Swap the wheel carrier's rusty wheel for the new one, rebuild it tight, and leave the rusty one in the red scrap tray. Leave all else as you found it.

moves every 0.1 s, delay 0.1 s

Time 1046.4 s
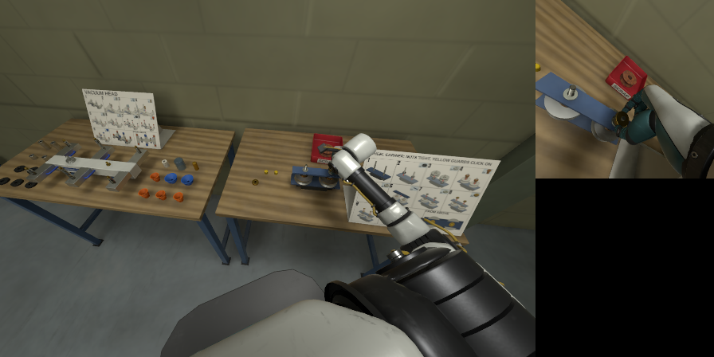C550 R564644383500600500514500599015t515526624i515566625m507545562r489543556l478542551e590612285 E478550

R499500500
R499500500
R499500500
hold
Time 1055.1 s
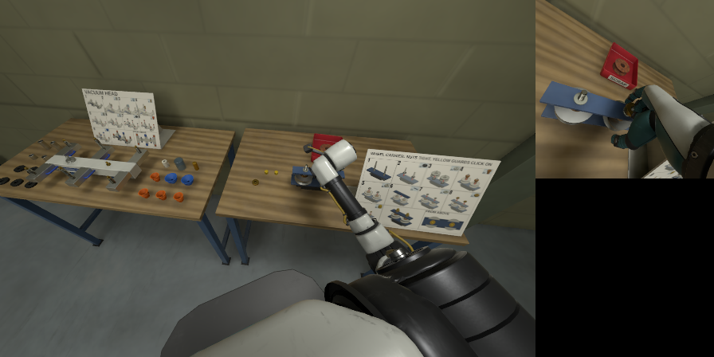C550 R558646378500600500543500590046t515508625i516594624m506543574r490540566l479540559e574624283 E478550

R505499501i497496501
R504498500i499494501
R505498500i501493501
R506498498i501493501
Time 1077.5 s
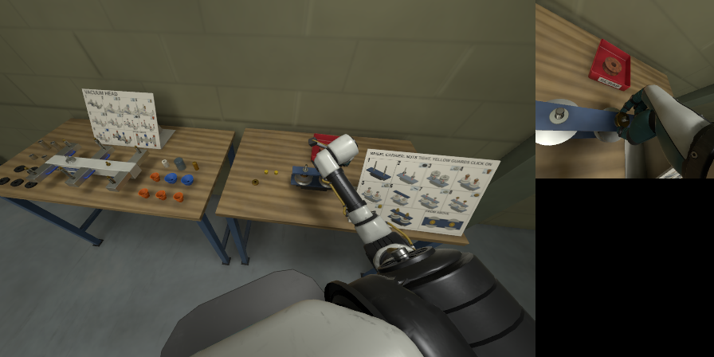C550 R564647384500600500551500586013t510527624i518564626m507545563r490543556l478541551e573623288 E478550

R499498499500504500500
R499498499500504500500
R499498499500504500500
R499498499500504500500t515530489
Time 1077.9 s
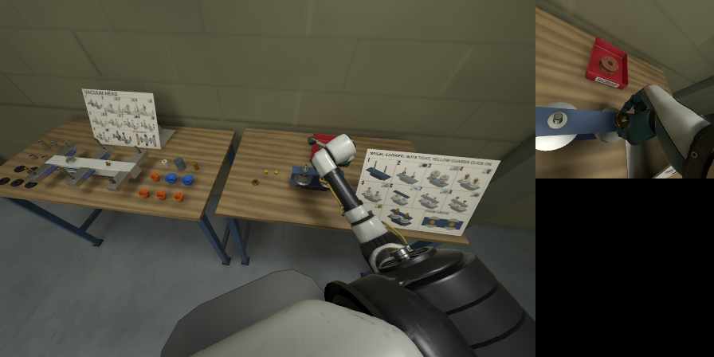C550 R564647384500600500557500582013t511527624i518564626m507545563r490543556l478541551e571623289 E478550

R499498499500504499500
R499498499500504500500
R499498499499504500500
R499498499499504500500t516530489i503471488
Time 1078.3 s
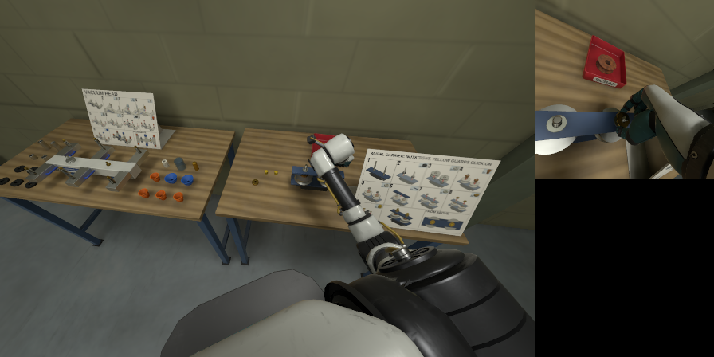C550 R564647384500600500561500580013t512526624i518564626m507545563r490543556l478541551e569624289 E478550

R498498499500505500500
R499498498500505500500i504472488
R499498499500500500500i505473489
hold
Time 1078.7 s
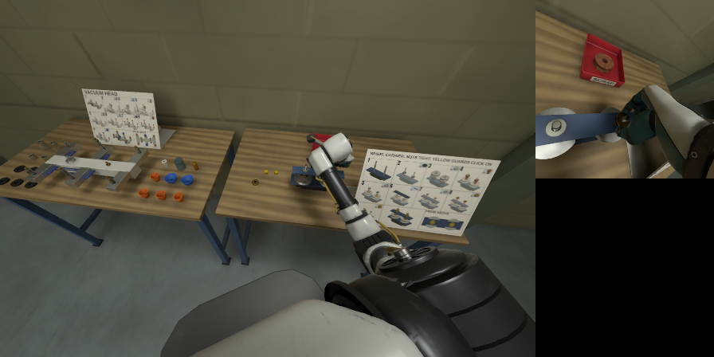C550 R564647384500600500564500577013t513526624i515564626m507545563r490543556l478541551e567624290 E478550

hold
Ri502471487
hold
hold
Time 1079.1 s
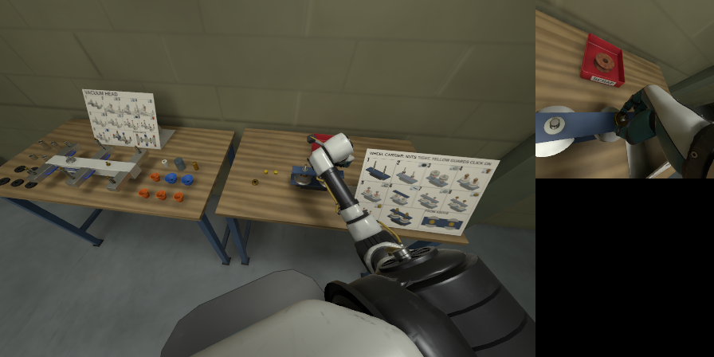C550 R564647384500600500563500578014t516526625i516564626m507545563r490543556l478541551e567624290 E478550

R498498499500502500500t513534486i506470487
R499498499500504500500t513536485i506469486
R499498499500506500500
R498498499500506500500
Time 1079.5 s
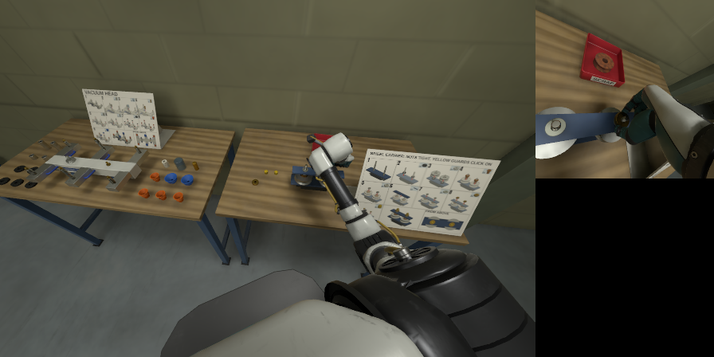C550 R564647384500600500564500576013t515526625i515564626m507545563r490543556l478541551e567624290 E478550

R498498499500505500500i506468485
R498498499500504500500
hold
R499498499500503500500
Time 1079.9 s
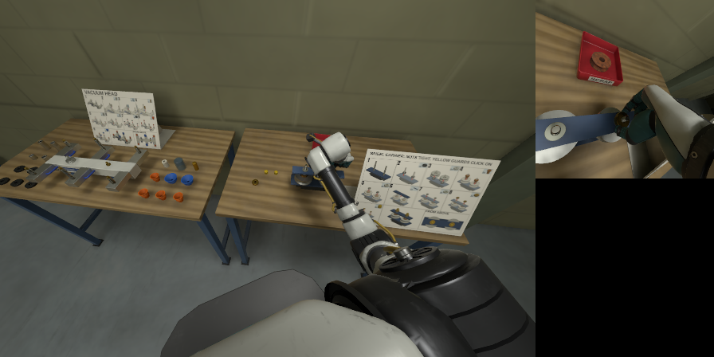C550 R564647384500600500568500573013t515526624i515565626m507545563r490543556l478541551e565625291 E478550

R499498499500503500500
R499498499500503500500
R499498499500503500500
R499498499500504500500
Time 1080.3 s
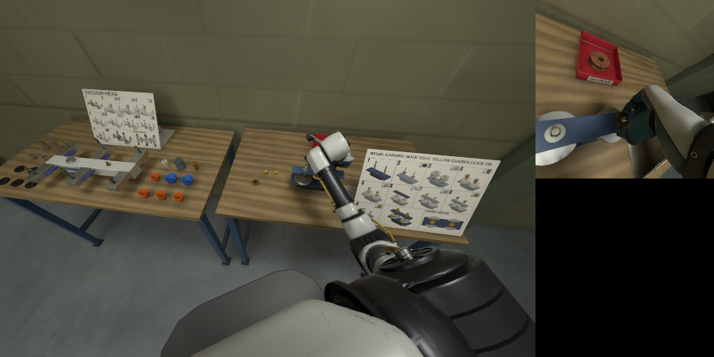C550 R564647384500600500570500572014t515526625i515564626m507545563r490543556l478541551e565625291 E478550

hold
R498498499500503500500
R498498499500503500500
R499498500500503500500
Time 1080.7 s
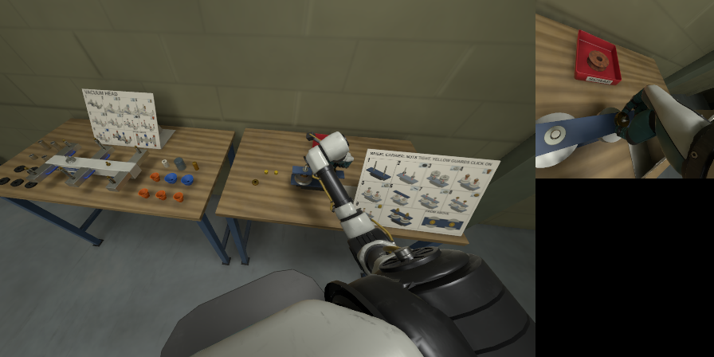C550 R564647384500600500571500570013t514526625i515564626m507545563r490543556l478541551e564625292 E478550

R499498499500503500500
R499498499500503500500
R499498499500504499500
hold
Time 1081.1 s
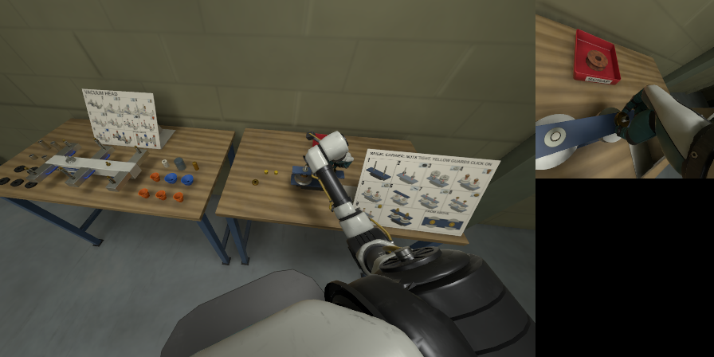C550 R564647384500600500573501569014t514526625i515564626m507545563r490543556l478541551e563625292 E478550

R499498499500503500500t515536484i506469486
R499498499500503500500
R499498499500504500500
R499498499501505500500
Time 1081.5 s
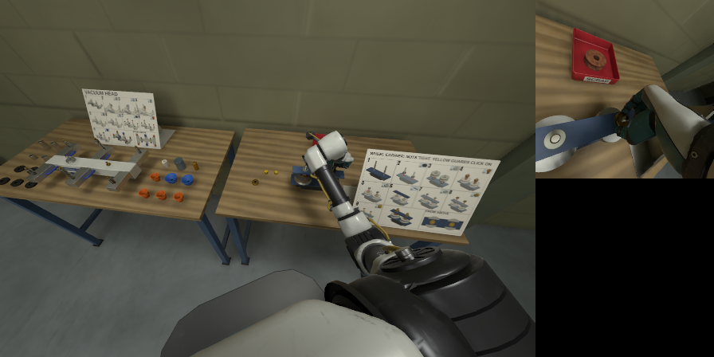C550 R564647384500600500575500567013t514526624i516565626m507545563r490543556l478541551e562625293 E478550

R499498499500506500500t516536485i506468486
R499498499500507500500
R499498499500507500500
R498498499500506500500
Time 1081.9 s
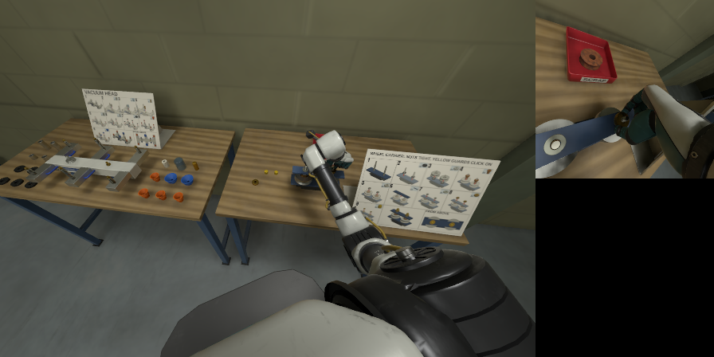C550 R565647384500600500579500561014t515526625i515564626m507545562r490543556l478541551e560625293 E478550

R498498499500506500500
R499498499500507500500
R499498498t509533486i507468486
R498498496499504500500t489514494i507469485
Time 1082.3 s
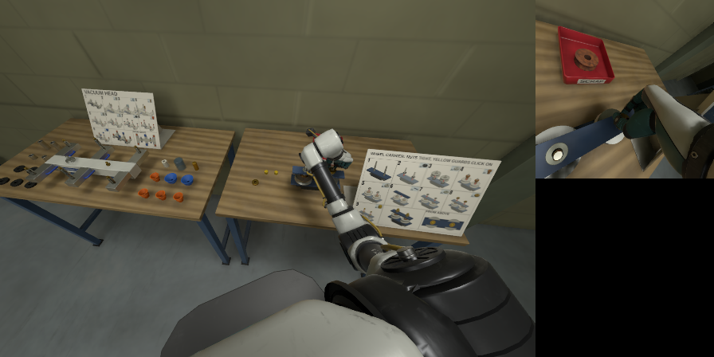C550 R565647384500600500583500555000t531552615i516560625m507545562r490543556l478541551e558625294 E478550

Rt489501501i506470485l500501500
R494497494500502500500i506471485
R498497497500500500500t493500501i506470485
R498497497500499500500
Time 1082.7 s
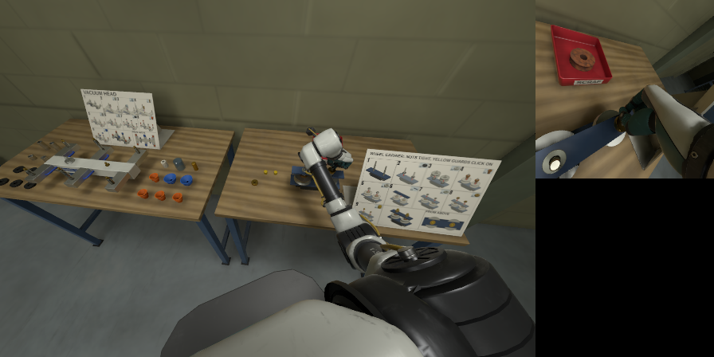C550 R565647384500600501585499553000t525559613i516557624m507545562r490543556l478542551e556625294 E478550

Rt493502500i506470484
Rt493503499i506470484
Rt493503499i506469484
Rt493504499
hold
Rt493505498i506468483
Ri507467483
Rt492500501i505473487m500501500
